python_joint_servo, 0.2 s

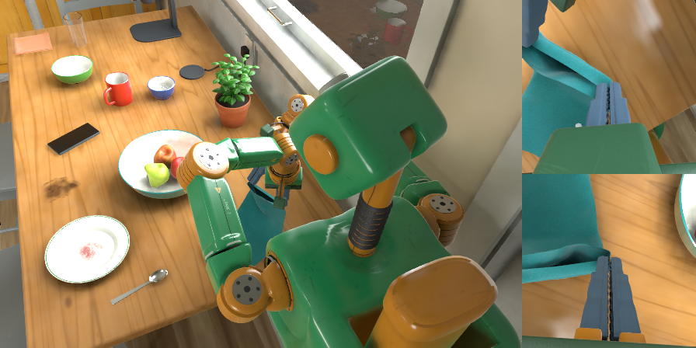R joints 85 12 -83 38 -67 77 -83, 476 -12 118, -3 54 -84, 97 23 12, 2. L joints 110 3 -113 91 -81 60 -121, 379 -47 115, 20 -14 -97, -45 -89 4, 2. Torso joints 726. Camera -220 303 916, 63 -30 -72, -41 -91 3
right.servo_j([1.476, 0.204, -1.448, 0.670, -1.177, 1.341, -1.442])
right.gripper.move(0.002)
left.servo_j([1.922, 0.045, -1.965, 1.595, -1.411, 1.042, -2.104])
left.gripper.move(0.002)
torso.move(0.726)

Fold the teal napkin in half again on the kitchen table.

right.servo_j([1.520, 0.204, -1.499, 0.682, -1.237, 1.352, -1.398])
right.gripper.move(0.000)
left.servo_j([1.891, 0.034, -1.963, 1.575, -1.466, 0.969, -2.084])
left.gripper.move(0.000)
